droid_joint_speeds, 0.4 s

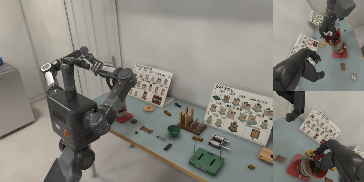R joints 119 -10 -92 84 -105 91 -87, 441 166 257, 5 -3 -100, 100 0 5, 14, tips 12 31 124, 24 59 126, 7 61 126, -10 43 56, -22 42 51. L joints 134 69 -108 91 124 -78 -33, 457 345 306, 0 0 -100, -56 83 0, 36, tips 15 -21 125, 24 -72 126, 6 -72 125, -10 -40 66, -21 -39 60. Torso joints 261. Base. Camera -492 -1056 991, 62 64 -46, 70 -71 -6

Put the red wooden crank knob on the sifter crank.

[0.02, 0.04, 0.02, 0.13, 0.02, 0.04, 0.09, 1.00, 0.003, -0.002, 0.000, 0.000, 0.000, 0.000, 0.000, 0.000, 0.000, 0.000, 0.000, 0.000, 0.000, 0.000, 0.000, 0.00, 0.00, 0.00, 0.00, 0.00, 0.00, 0.00, 0.62, 0.000, 0.000, 0.000, 0.000, 0.000, 0.000, 0.000, 0.000, 0.000, 0.000, 0.000, 0.000, 0.000, 0.000, 0.000, 0.000, 0.000, 0.000, 0.000]
